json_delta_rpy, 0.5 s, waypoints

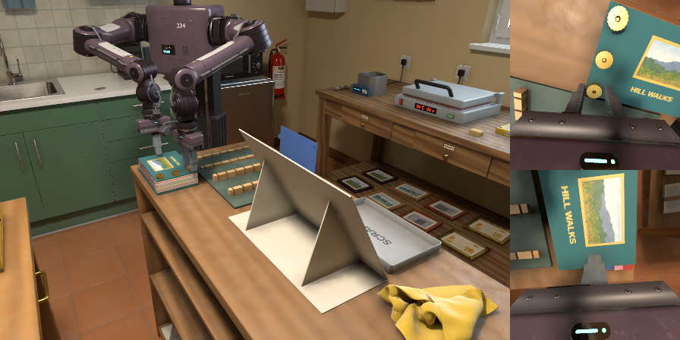R 465 82 70, 12 13 -98, 76 -65 0, 0. L 542 251 71, 0 0 -100, -48 -88 0, 33. Base. Camera 1556 824 603, -85 -29 -43, -32 95 0

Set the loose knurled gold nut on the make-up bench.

{"right": {"position": {"x": 0.4, "y": 0.2, "z": -0.5}, "rotation": {"roll": -0.1, "pitch": 0.4, "yaw": -0.5}}, "left": {"position": {"x": 1.1, "y": 0.7, "z": 0.1}, "rotation": {"roll": 0.3, "pitch": -0.3, "yaw": -66.9}}, "base": {"forward": -0.1, "left": 0.2, "turn_left": 0.0}}
